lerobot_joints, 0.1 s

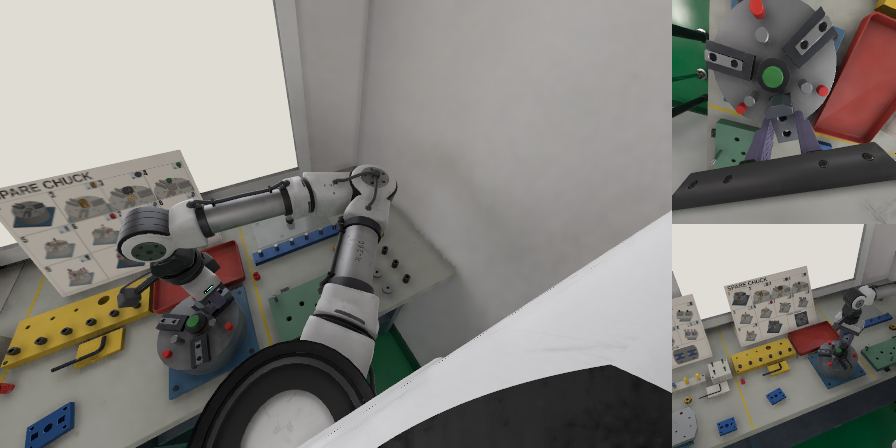R joints 47 92 -81 136 98 -95 -30, 546 121 970, 0 -1 -100, 86 51 0, 30. Torso joints 662. Base. Head -26 49. Camera 241 -34 1451, 60 -29 -75, -44 -90 0
{"j1.pos": 46.5, "j2.pos": 92.2, "j3.pos": -81.4, "j4.pos": 136.4, "j5.pos": 97.7, "j6.pos": -94.6, "j7.pos": -30.2, "grip.pos": 27, "t1.pos": 662.1, "forward.pos": 0.0, "left.pos": 0.0, "turn_left.pos": 0.0, "pan.pos": -25.8, "tilt.pos": 48.6}

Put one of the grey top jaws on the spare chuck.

{"j1.pos": 46.7, "j2.pos": 91.9, "j3.pos": -82.0, "j4.pos": 136.4, "j5.pos": 97.0, "j6.pos": -94.4, "j7.pos": -30.3, "grip.pos": 0, "t1.pos": 662.2, "forward.pos": -0.1, "left.pos": -0.2, "turn_left.pos": 0.0, "pan.pos": -25.8, "tilt.pos": 48.6}
